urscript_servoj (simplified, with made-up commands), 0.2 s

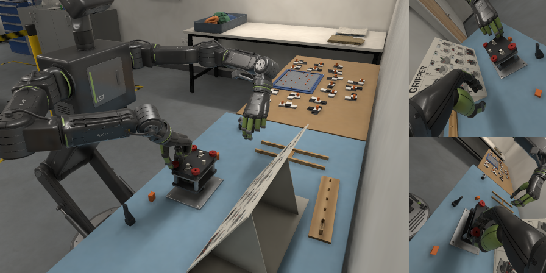R joints 94 48 -96 102 114 -55 -38, 455 -112 132, 0 0 -100, 10 100 0, 17, tips 15 30 124, 24 62 125, 6 62 126, -10 40 63, -21 39 57. L joints 92 25 -89 50 123 -73 -63, 609 121 161, 1 0 -100, -10 99 0, 29, tips 15 -25 124, 23 -69 125, 7 -70 126, -10 -40 66, -22 -39 60. Torso joints 377. Base. Camera 930 -748 673, -43 75 -50, 87 49 -2
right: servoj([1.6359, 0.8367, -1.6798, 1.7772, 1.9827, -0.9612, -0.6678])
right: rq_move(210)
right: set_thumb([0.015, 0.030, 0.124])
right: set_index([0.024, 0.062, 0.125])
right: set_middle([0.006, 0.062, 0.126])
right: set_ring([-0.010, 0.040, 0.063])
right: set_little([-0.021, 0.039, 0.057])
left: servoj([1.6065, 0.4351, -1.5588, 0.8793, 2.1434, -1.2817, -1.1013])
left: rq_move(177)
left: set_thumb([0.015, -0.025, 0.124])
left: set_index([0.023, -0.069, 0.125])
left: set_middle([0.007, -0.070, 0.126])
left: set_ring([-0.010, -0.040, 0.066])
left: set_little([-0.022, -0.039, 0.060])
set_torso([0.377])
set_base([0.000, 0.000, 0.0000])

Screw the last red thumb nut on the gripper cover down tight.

right: servoj([1.7720, 0.8796, -1.8365, 1.9267, 1.7517, -0.7823, -0.1626])
right: rq_move(250)
right: set_thumb([0.017, 0.044, 0.120])
right: set_index([0.023, 0.055, 0.123])
right: set_middle([0.006, 0.053, 0.122])
right: set_ring([-0.010, 0.040, 0.061])
right: set_little([-0.020, 0.040, 0.055])
left: servoj([1.6135, 0.4327, -1.5577, 0.8750, 2.1446, -1.2886, -1.0985])
left: rq_move(178)
left: set_ring([-0.010, -0.040, 0.065])
left: set_little([-0.021, -0.039, 0.059])
set_torso([0.373])
set_base([0.000, 0.000, -0.0001])
